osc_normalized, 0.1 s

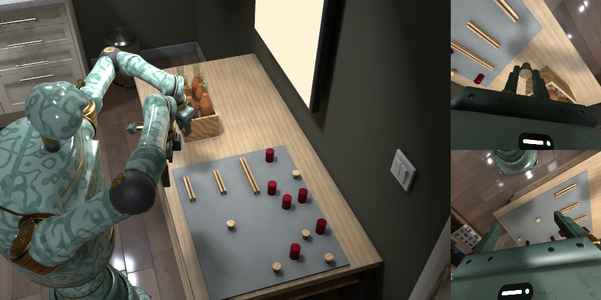R 346 45 1180, 0 0 -100, 0 100 0, 110. L 371 391 1020, 13 12 -98, -71 71 -1, 26. Base. Camera 499 -907 2161, 1 72 -69, 100 -2 -1

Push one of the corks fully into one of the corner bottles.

[0.000, 0.000, 0.000, 0.000, 0.000, 0.000, -1.00, 0.028, 0.110, 0.097, 0.000, 0.000, 0.000, 0.70, 0.000, 0.000, 0.000]
